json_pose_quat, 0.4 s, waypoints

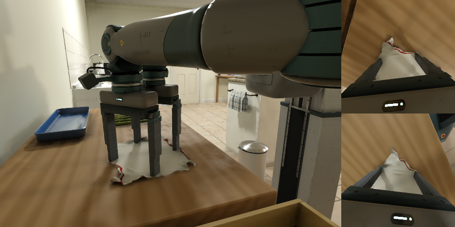R 527 190 13, 0 0 -100, -84 54 0, 118. L 585 306 13, 0 -1 -100, 78 -62 0, 119. Base. Camera 539 742 235, -10 -96 -24, -99 11 -2
{"right": {"position": [0.527, 0.190, 0.013], "rotation": [0.001, -0.479, 0.878, 0.001], "gripper": 0.118}, "left": {"position": [0.585, 0.306, 0.013], "rotation": [0.002, 0.901, 0.433, -0.003], "gripper": 0.119}, "base": [0.000, 0.000, 0.000]}

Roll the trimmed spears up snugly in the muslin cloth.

{"right": {"position": [0.525, 0.187, 0.008], "rotation": [0.000, -0.483, 0.875, 0.000], "gripper": 0.123}, "left": {"position": [0.588, 0.309, 0.008], "rotation": [0.002, 0.899, 0.437, -0.004], "gripper": 0.124}}
